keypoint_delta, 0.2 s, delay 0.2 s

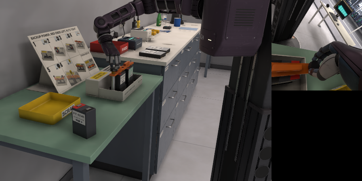R -86 337 1171, 0 100 -1, 58 -1 -81, 19, tips 14 23 104, 20 54 105, 4 55 105, -9 34 48, -18 34 43. Base. Camera 484, 1 35 94, 100 -4 0

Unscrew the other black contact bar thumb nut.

R499500498503501484497501520t499527489i498487495m500485493r500501499l500501500 B500500500
